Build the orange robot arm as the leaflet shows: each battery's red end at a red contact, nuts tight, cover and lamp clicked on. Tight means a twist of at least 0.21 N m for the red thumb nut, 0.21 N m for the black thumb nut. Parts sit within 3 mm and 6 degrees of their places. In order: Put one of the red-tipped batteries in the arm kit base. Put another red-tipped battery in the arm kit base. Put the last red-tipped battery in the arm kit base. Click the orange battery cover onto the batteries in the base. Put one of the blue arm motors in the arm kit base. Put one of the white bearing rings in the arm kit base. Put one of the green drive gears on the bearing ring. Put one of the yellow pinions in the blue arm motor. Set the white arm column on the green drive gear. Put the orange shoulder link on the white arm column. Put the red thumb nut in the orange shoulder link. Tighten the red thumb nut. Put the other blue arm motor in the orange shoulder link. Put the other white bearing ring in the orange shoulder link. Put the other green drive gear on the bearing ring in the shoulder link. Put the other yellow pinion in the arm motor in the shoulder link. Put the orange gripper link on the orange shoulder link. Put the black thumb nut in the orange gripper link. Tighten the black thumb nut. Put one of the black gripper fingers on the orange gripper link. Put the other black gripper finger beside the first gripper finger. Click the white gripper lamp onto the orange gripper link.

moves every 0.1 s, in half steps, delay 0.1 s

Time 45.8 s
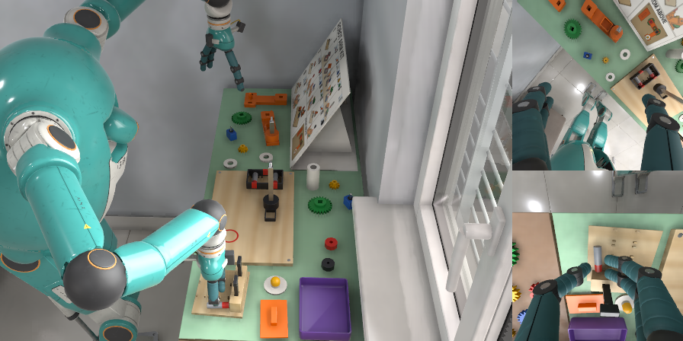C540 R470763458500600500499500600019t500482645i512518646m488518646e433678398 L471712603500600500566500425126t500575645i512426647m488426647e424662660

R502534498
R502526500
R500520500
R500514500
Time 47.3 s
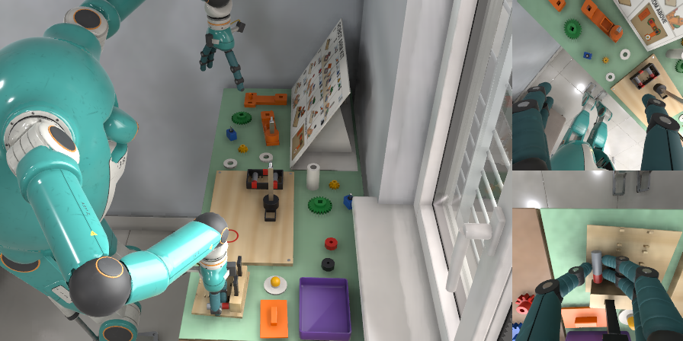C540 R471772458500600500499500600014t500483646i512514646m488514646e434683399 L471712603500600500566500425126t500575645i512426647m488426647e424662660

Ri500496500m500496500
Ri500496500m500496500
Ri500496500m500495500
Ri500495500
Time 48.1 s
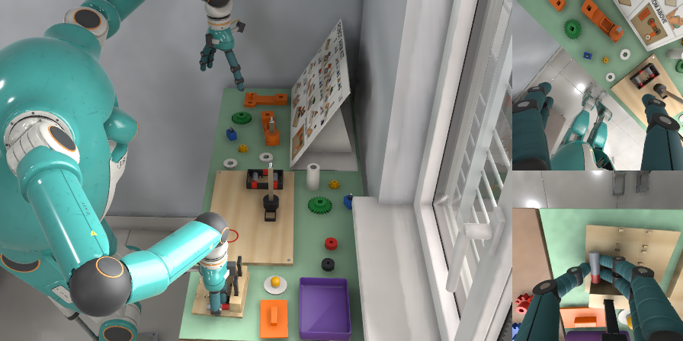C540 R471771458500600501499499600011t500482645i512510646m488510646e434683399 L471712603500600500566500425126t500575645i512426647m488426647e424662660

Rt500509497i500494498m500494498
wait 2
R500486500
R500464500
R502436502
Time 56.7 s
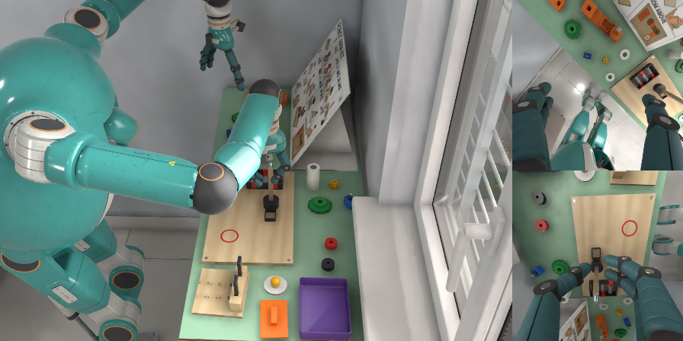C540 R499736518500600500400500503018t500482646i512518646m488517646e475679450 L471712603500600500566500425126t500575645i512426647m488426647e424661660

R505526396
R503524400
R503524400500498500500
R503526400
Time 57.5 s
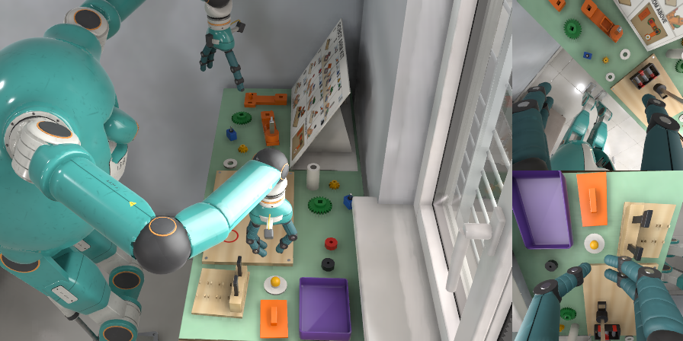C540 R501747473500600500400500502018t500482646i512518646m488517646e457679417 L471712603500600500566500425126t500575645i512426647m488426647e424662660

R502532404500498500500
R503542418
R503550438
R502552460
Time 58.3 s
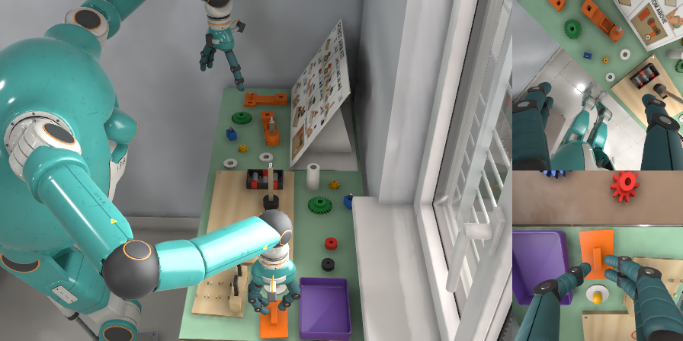C540 R502764450500600500400500500018t500482646i512518646m488517646e446682407 L471712603500600500566500425126t500575645i512426647m488426647e424662660

hold
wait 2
R498514502t500493499i500507500m500507500
R498526502
R498528500t500494500
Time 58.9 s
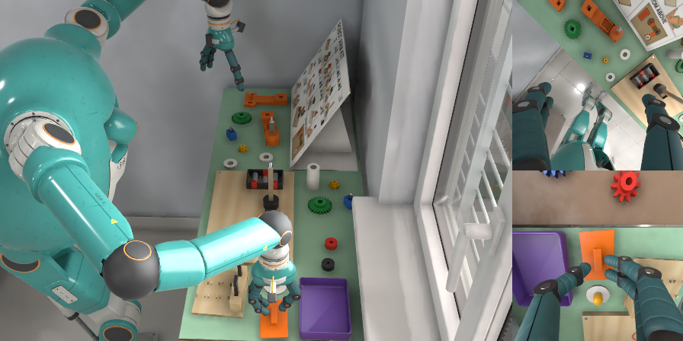C540 R502765450500600500400500500021t500481646i512519646m488518646e446683407 L471712603500600500566500425126t500575645i512426647m488426647e424662660

R500522498
R500516498
R500512500
R500508500
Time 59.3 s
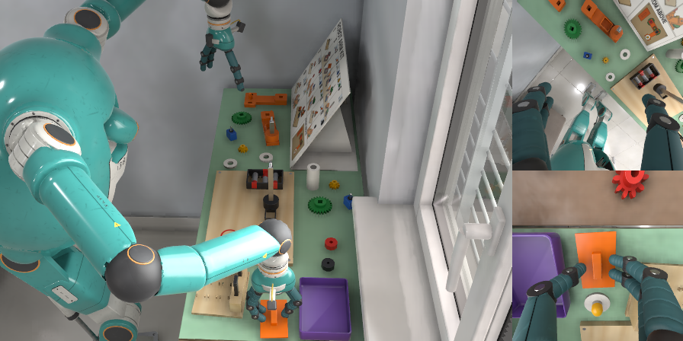C540 R502770450500600500400500500032t500475646i512524647m488524646e446686408 L471712603500600500566500425126t500575645i512426647m488426647e424662660

R500506500
hold
hold
Rt500505500i500496500m500496500
Ri500495500
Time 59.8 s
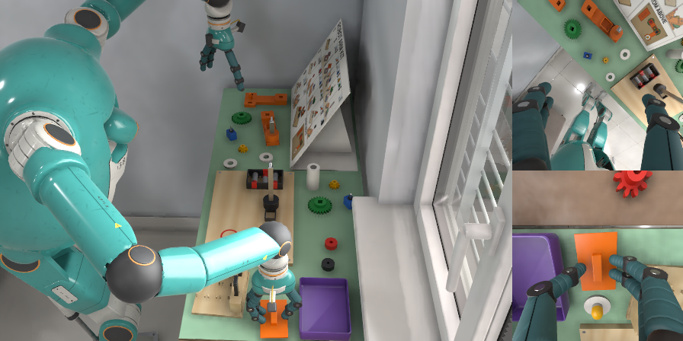C540 R502771450500600500400500500032t500475646i512524647m488524646e446686408 L471712603500600500566500425126t500575645i512426647m488426647e424662660

Rt500506500m500496500
R500502500t500506500i500495500m500496500
Rt500506500i500495500m500496500
Rt500506500i500498500m500496500
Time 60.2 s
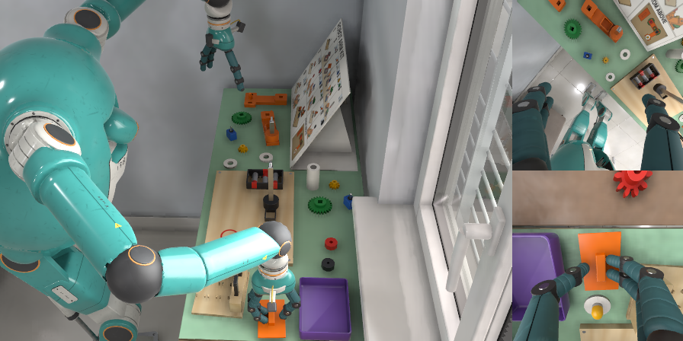C540 R502771450500600500400500500022t500480646i512520647m488520646e446686408 L471712603500600500566500425126t500575645i512426647m488426647e424662660

Rt500506500i500501500m500501500
Rt500506500i500501500
Rt500506500
Rt500506500
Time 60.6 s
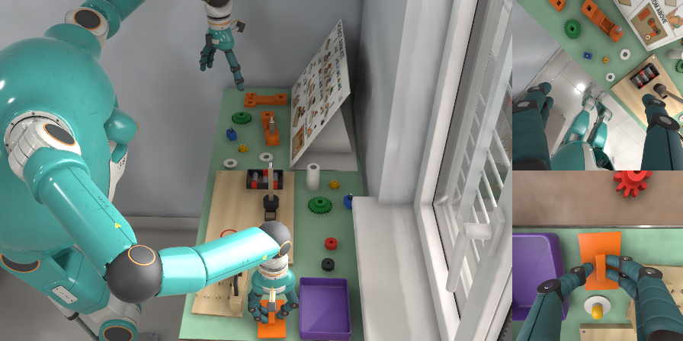C540 R502771450500600500400500500017t500486646i512520647m488520647e446686408 L471712603500600500566500425126t500575645i512426647m488426647e424662660

Rt500507500
Rt500503498i500497499m500498499
Rt500506496i500494498m500495498
Rt500508495i500490497m500491498
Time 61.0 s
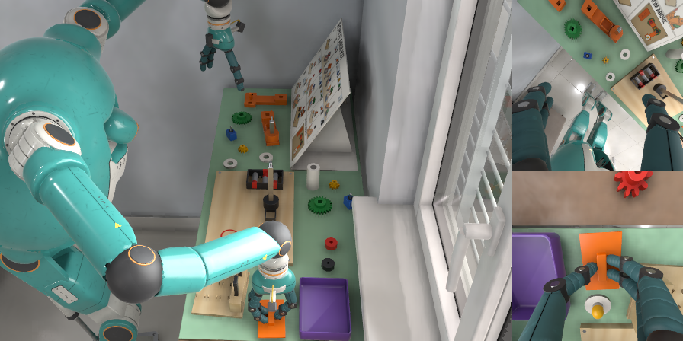C540 R502771450500600500400500500012t500492646i512520647m488521647e446686408 L471712603500600500566500425126t500575645i512426647m488426647e424662660

Rt500510495m500492498
hold
hold
hold
R500502500
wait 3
R500484500
R500464500e500474496
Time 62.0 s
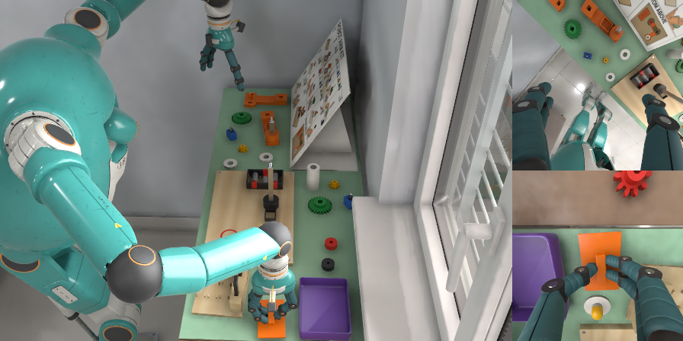C540 R502771450500600500400500500010t500492645i512518646m488518646e446687408 L471712603500600500566500425126t500575645i512426647m488426647e424662660

R502436498500502500500
R500418502500504500500
R499410524500512500500
R501412550500520500500
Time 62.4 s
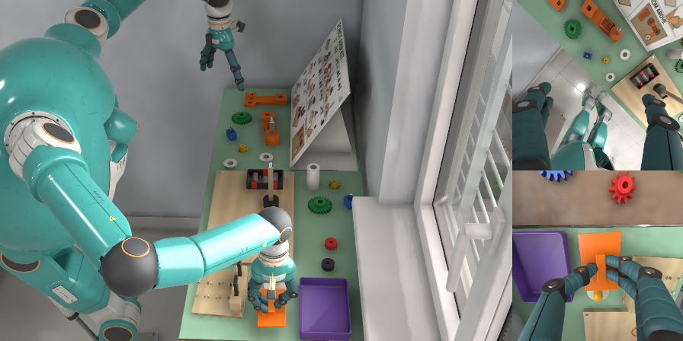C540 R502759450500600500400500502009t500492645i512518646m488518646e445680406 L471712603500600500566500425126t500575645i512426647m488426647e424662660

R498432576500526500500
R496452594500530500500
R497464602500534500500
R499468604502536498500e553502554
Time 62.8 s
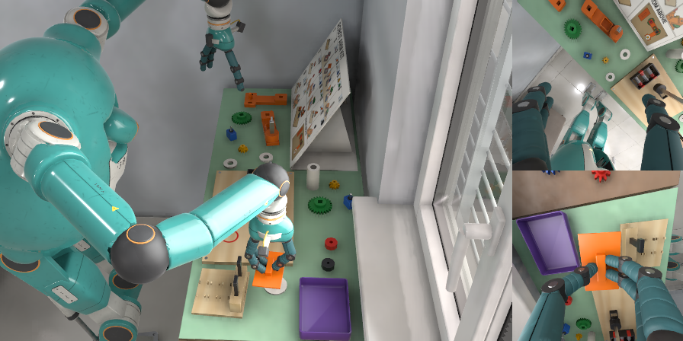C540 R501744465501600500402501520009t500492645i512518646m488518646e451676411 L471712603500600500566500425126t500575645i512426647m488426647e424662660

R499470606502538498500
R495470604500540500500
R495472604500542500500t500508496
R497472606500544498500
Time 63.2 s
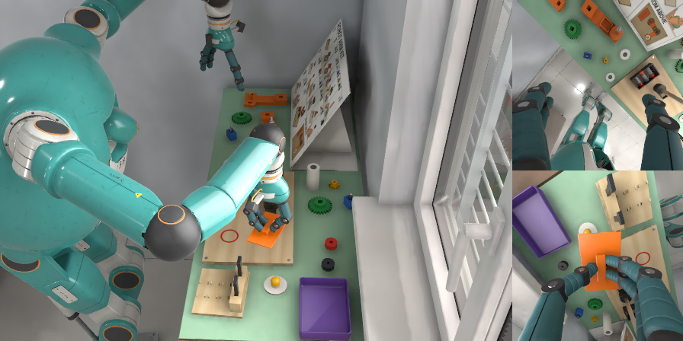C540 R500737488501600500411501546009t500492645i512518646m488518646e462677423 L471712603500600500566500425126t500575645i512426647m488426647e424661660

R499474604500546498500
R497474606500546498500
R495476606500546498500
R493476606500544498500e532488598
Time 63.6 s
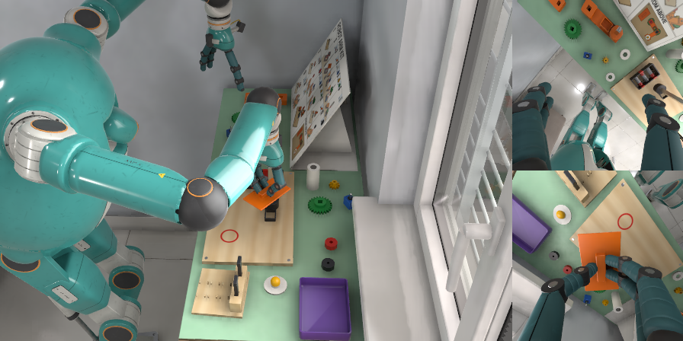C540 R499731511503600499432503573010t500492645i512518646m488518646e472678442 L471712603500600500566500425126t500575645i512426647m488426647e424661660

R496474608500544498500e525482603
R498472608498544498500
R499472604498542498500
R499476604500540498500
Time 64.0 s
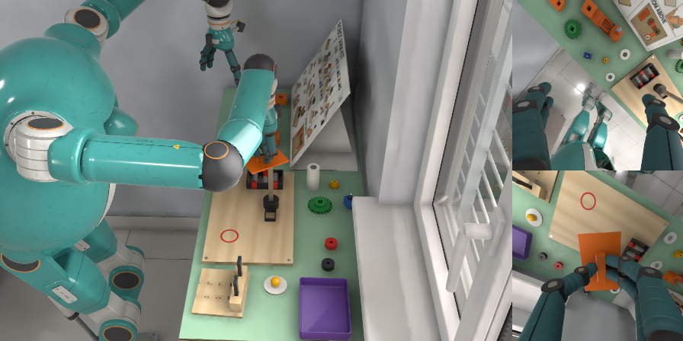C540 R498726534503600497460504591010t500492645i512518646m488518646e477675464 L471712603500600500566500425126t500575645i512426647m488426647e424661660

R499492606500538498500
R497516600500534498500
R497556570500532498500
R500588536500528498500
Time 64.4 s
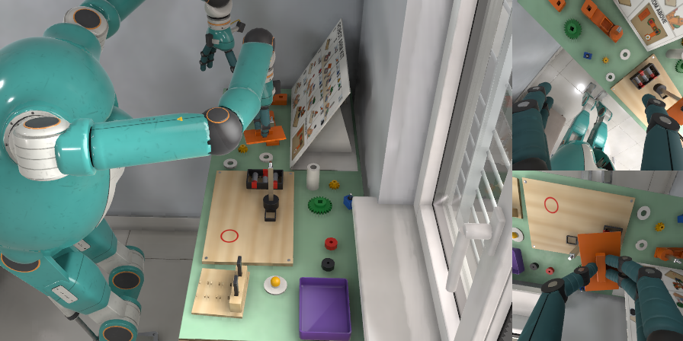C540 R498724557503600495487505599010t500492645i512518646m488518646e476673488 L471712603500600500566500425126t500575645i512426647m488426647e424661660

R503608512500522498500e492552517
R504608504500516498500
R502596500
R502580500
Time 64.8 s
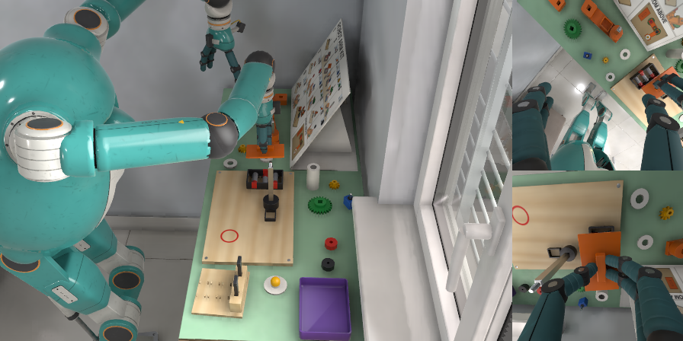C540 R498745562503600494505506600010t500492645i512518646m488518646e473684494 L471712603500600500566500425126t500575645i512426647m488426647e424662660

R500562498
R498544498
R498524498
Rt500508497i500492497m500492497
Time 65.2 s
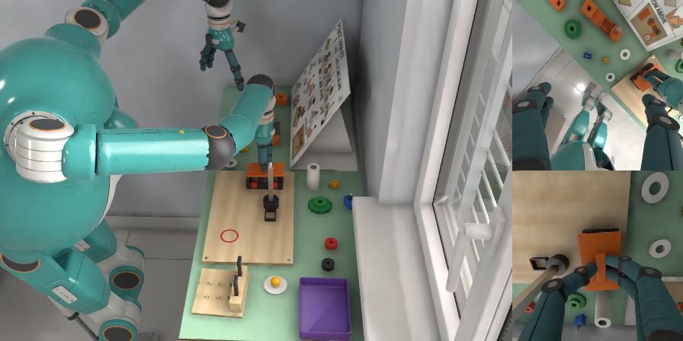C540 R498759561503600494505506600010t500492645i512518646m488518646e471692495 L471712603500600500566500425126t500575645i512426647m488426647e424662660

hold
hold
hold
R500504502498502500500
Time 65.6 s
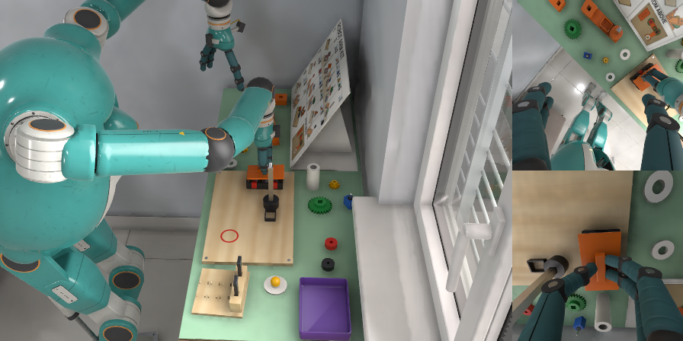C540 R498760561503600494505506600009t500491645i512518646m488518646e471692495 L471712603500600500566500425126t500575645i512426647m488426647e424662660

R500508502
R500510502498502500500
R498510500
R496506504
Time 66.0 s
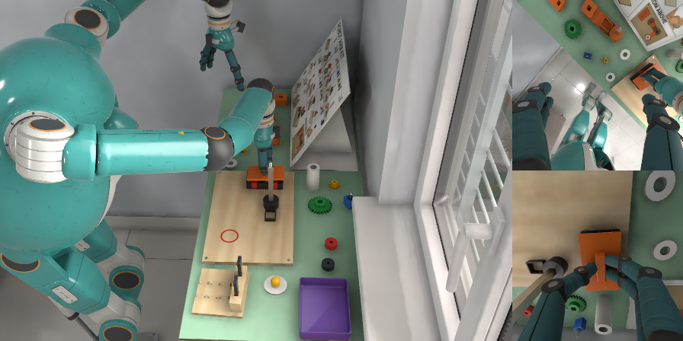C540 R498762562503600493506507600009t500491645i512518646m488518646e470693496 L471712603500600500566500425126t500575645i512426647m488426647e424662660

R495504506
R498504504504500502500
R500504500508500503500
R500504498510500503500
